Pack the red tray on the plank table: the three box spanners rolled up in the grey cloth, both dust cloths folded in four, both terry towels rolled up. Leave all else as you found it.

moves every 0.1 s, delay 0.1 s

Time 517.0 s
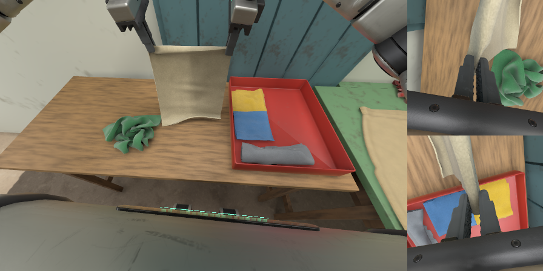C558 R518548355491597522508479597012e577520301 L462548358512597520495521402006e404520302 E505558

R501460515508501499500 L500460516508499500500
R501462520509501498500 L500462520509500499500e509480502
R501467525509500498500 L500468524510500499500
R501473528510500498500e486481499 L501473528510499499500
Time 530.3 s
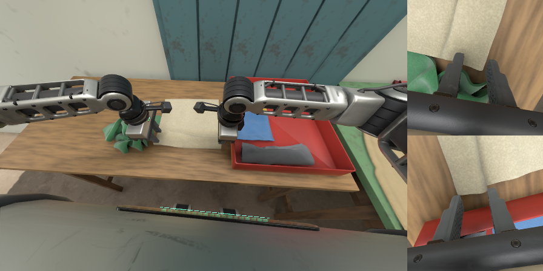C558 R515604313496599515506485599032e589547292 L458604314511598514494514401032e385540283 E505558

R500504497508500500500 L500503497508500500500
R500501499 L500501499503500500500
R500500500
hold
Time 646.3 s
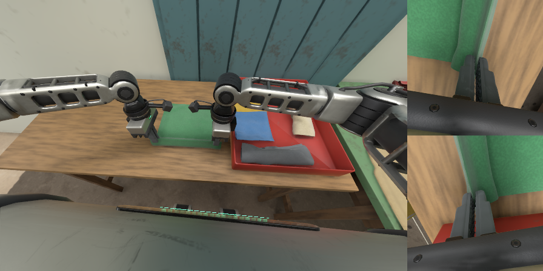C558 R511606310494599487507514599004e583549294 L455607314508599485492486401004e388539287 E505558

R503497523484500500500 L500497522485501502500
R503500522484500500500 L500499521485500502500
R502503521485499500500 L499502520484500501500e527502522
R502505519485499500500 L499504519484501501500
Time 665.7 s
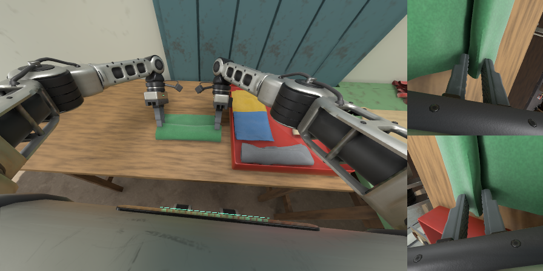C558 R513610327491576436504565576018e548549300 L457610331504576435492436424018e420545307 E505558

R500494504507500500500 L500494503507500501500
R501490507512500499505 L500490506512500502505e482484497
R501487507516500499500e537488503 L501487507516500501500
R500487506517501499503 L501487506516499500500
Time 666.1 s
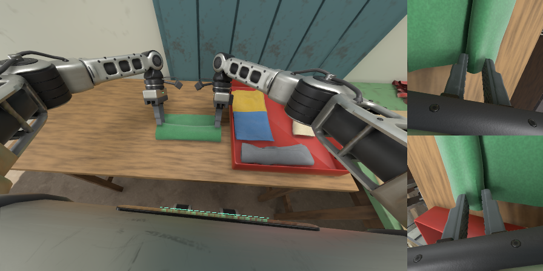C558 R513607329492584446504554584018e555547301 L457607333502584445493446416023e416542307 E505558

R500489502514501499500 L501489502514499499500
R499492498511500500503 L501492499511500499500
R499494498510500500500 L500494498510500499500
R500495497509500500500 L500494497510500499500
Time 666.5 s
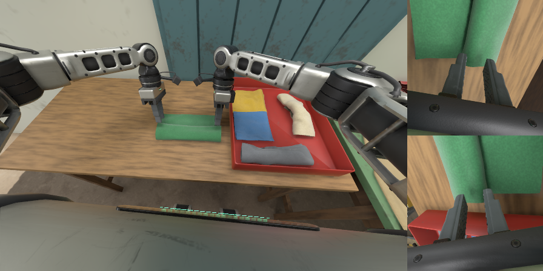C558 R513603330493593464505536593023e568543301 L457603333503593463493463407023e407537303 E505558

R499496495509500499500 L500496495509500499504
R499497493509500499503 L500497493509499499503
R499498492509501500500 L500498492509499500500
R500498492509501500500 L500498492509500500500
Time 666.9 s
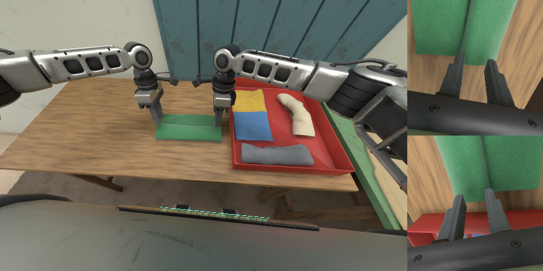C558 R512601327494597477506523597026e574542299 L457601331505597477493477403026e401535299 E505558

R499499491509500499500 L500499492509500499500
R499500491509500499503 L499500491509500499503
R499500490509500500500 L499500490509499499500
R499500490510500500500 L500500490509499500500
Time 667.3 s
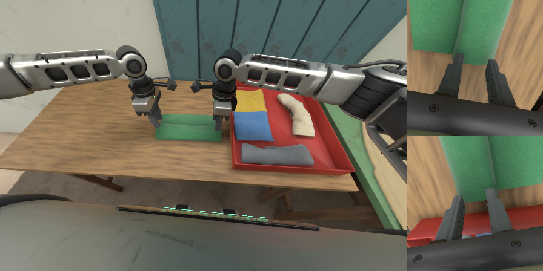C558 R512601324495599489507511599029e579541298 L457601328506599488493489401029e395534295 E505558

R499501491510500499500 L500502491510500500500
R499502492510500499504e505496499 L500503491510500499504
R500502491510500499500 L500503491510500499500
R500503491512501499500 L500503491512500499500
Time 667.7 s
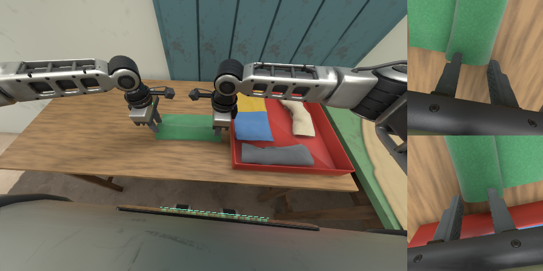C558 R512601320496600506507494600033e583540297 L457601324507600505494505400033e390534290 E505558

R500506490515501499500 L499506491515499499500
R499508490515500499500 L499507490515499499500
R499505494509500500500 L500504494509500499500
hold
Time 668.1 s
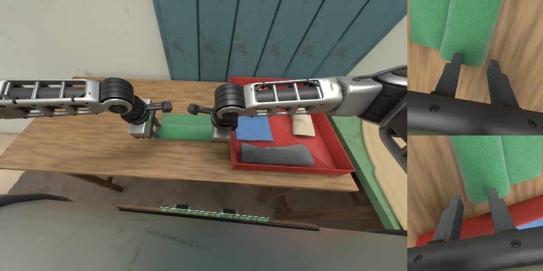C558 R511604316497597526507474596033e584541296 L457604320508597525495525403033e386535285 E505558

R500500500
hold
R500502502500500500505 L500502501500500500505
R499509509501499500500 L501509506501500500500
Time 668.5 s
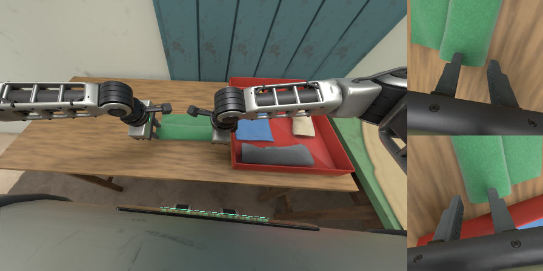C558 R511604316497596527507474596033e584542296 L457604320508596525495526404033e385536284 E505558

R498517512 L502517509502500500500e506504506
R498521508 L502522507
R499521502500500500494 L500520502501500500495
R500513499502500500500 L500513499501500500500
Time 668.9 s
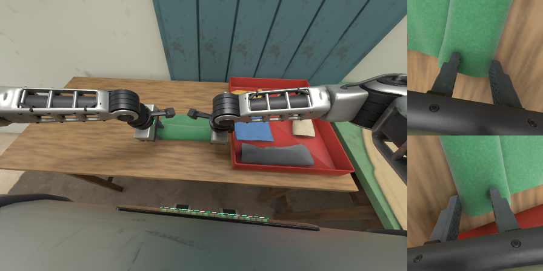C558 R511611319497596527507473596037e583544296 L458611322508596527495528404038e387538286 E505558

R500504498502500500495 L500505498502500500495
R500501497502500500500 L500502496502500500500
R500502497503500500495 L499502495502500500495
R500501496503500500500 L499501496503500500500
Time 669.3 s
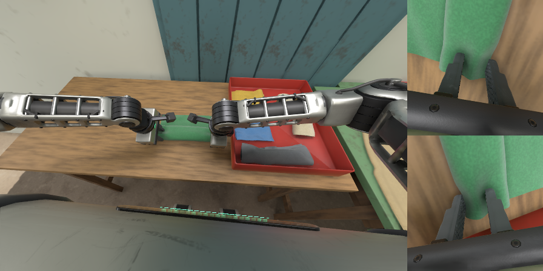C558 R510613318497595531507470595023e583546295 L458613322508595530495531405025e387539286 E505558

R500501497503500500495 L499501496503500500495
R500501497503501500500 L499502496503500500500
R500501497503501499495 L500502497502500500495
R500501497501500499500 L500501497
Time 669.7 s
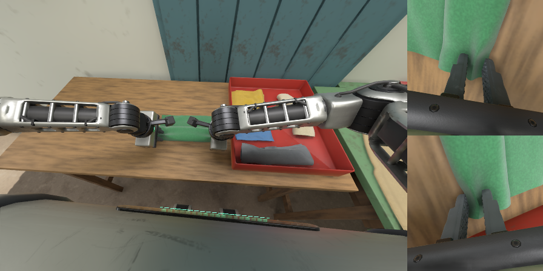C558 R510613317497593536507465593016e583547295 L458613321509593535495536407016e386540284 E505558

R500501498500500500495 L499501498500500500495
R501501498499500500500 L499501498
R501502499
hold
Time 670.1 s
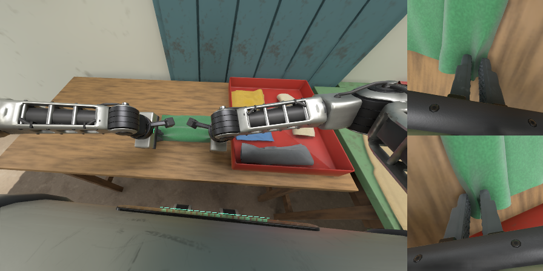C558 R510613317497593536507464593014e583547295 L457613320509593536495537407011e386540284 E505558

R500502500499500500496
R500502500499500500505 L500501500499500500497
R501502499500500500505
R501502499500500500505 L500501500499499500497
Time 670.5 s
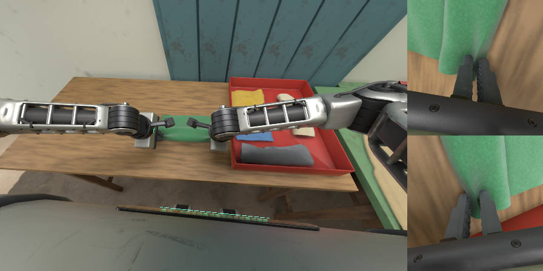C558 R510613317497593536507464593013e583547295 L458613320509593536495536407007e386540284 E505558

hold
R500502500499500499505 L500501500500500500500
hold
hold
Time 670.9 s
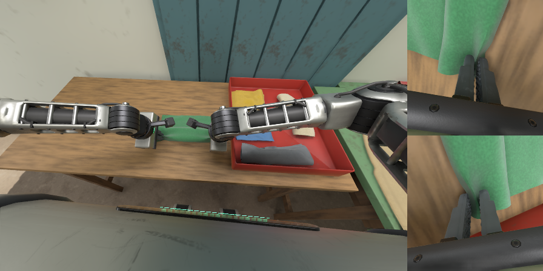C558 R510613317498593537507464593013e583547295 L458613320509593536495536407005e386540284 E505558

hold
hold
R501499491495500501504 L498497492495500499500
R501495483491500501500 L497493484491501498500
R502493481489500501500 L496491482490501499500
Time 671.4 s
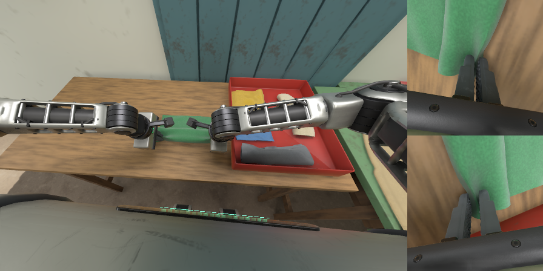C558 R510612314497594533507468594012e583547295 L457612317510594531495532405005e385540283 E505558

R501492482489500500504 L497491483490500500500
R501491485490500500500 L497491485489500501500
R501491488490499500500e503492502 L497491488489500501500
R502491492489500501500 L498491492489500501500
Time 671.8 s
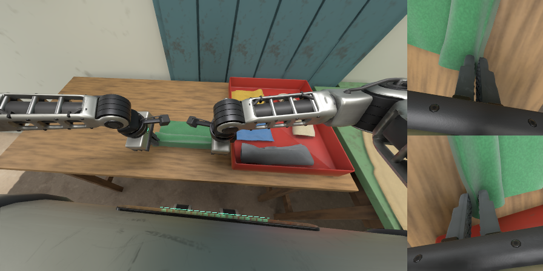C558 R511608307496598518507482598011e584546295 L456608311510598517494518402005e383537281 E505558

R501491496489500500500 L498491496490500501500
R501494500492500500500 L499494500492501501500
R501497504493500500500 L499497504493501501500
R503500512490500500500 L499500513490500502500
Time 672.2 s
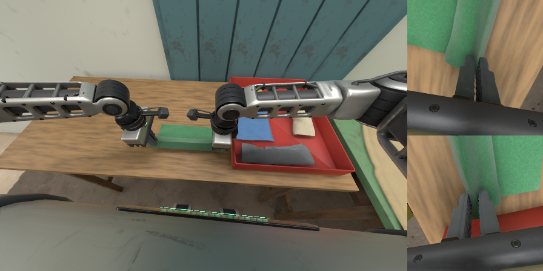C558 R510605306494600506507494600011e585543295 L456605309510599505494506400005e384535283 E505558

R503501521486500500500 L499501521486500502500e517497521
R503501525484500500500 L500501525484501502500
R503502524484499500504 L500501525484501502500
R503503522484499501500 L500503523483500502500
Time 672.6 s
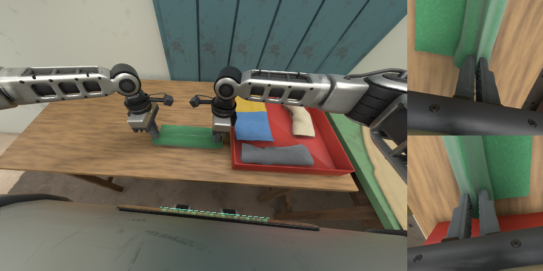C558 R511606314493599485506516599011e582543296 L456605317508598484493485401004e390534290 E505558

R503503521483500501500 L500503522483500502500
R503504519483500500500 L500504520484501501500
R502505516483499500500 L499504517484501501500
R502505513484499501500 L499504513483501502500
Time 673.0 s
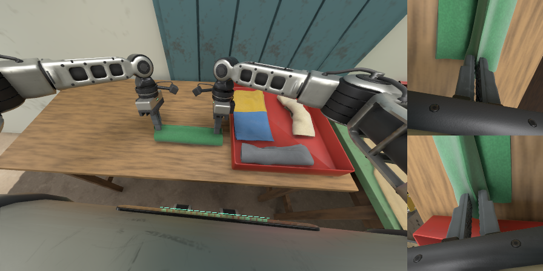C558 R512607321492593464505537593010e573545299 L457606325507593464492464407004e401537299 E505558

R502505511484500500500 L499504511483501502500
R502505508484500500500 L499505507484501502500
R502505504485499500504 L499505504485501502500
R502503501490499500500 L499503502490501501500
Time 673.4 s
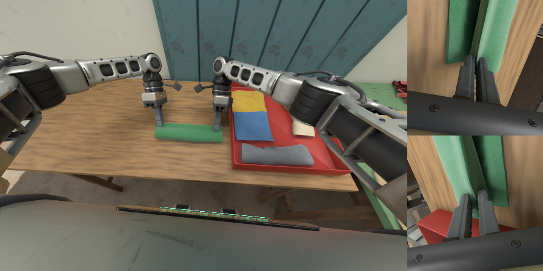C558 R512609326490580440504560580010e558548300 L457608330505580440492440420004e414542306 E505558

hold
hold
hold
R501501501500500500514 L498501500500500501516
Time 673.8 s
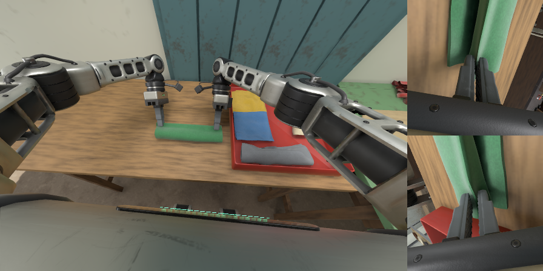C558 R512609326491576436503565576010e550548300 L457609330504576435491436424004e419544308 E505558

hold
hold
hold
hold
R501497502505500499500 L501496503505500501500
